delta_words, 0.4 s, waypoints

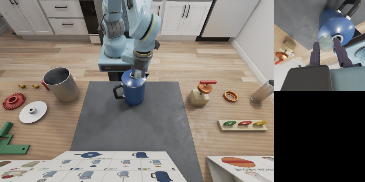R 22 388 389, 0 100 -1, -92 0 39, 31. Camera 615, 0 79 61, 100 -1 0

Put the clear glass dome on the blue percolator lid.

R left 22 down 9 away 37 tipaway 1 close 31
